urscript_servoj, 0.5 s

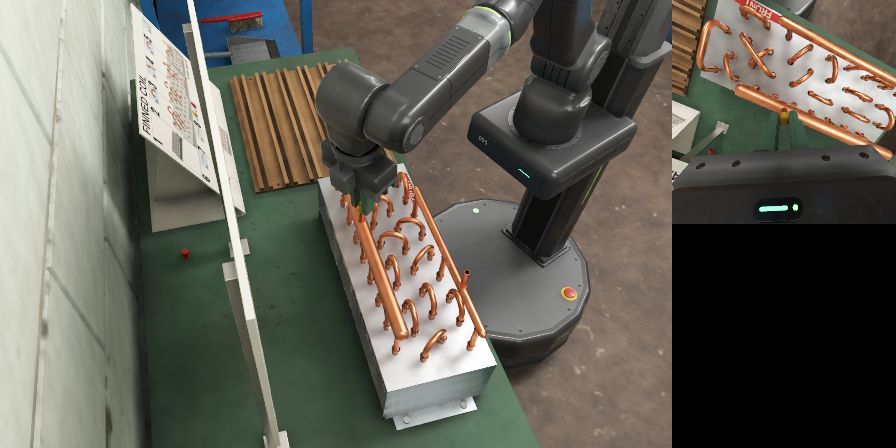R joints -14 46 52 1 90 5, 653 79 242, -14 -2 -99, -15 99 0, 13. Torso joints 456. Base. Camera 1034 532 926, -37 -50 -78, -81 58 1
servoj([-0.2362, 0.8004, 0.9069, 0.0143, 1.5706, 0.0798])
rq_move(226)
set_torso([0.456])
set_base([0.000, 0.000, 0.0000])

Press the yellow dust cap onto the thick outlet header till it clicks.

servoj([-0.2367, 0.8126, 0.9216, 0.0145, 1.5449, 0.0799])
rq_move(255)
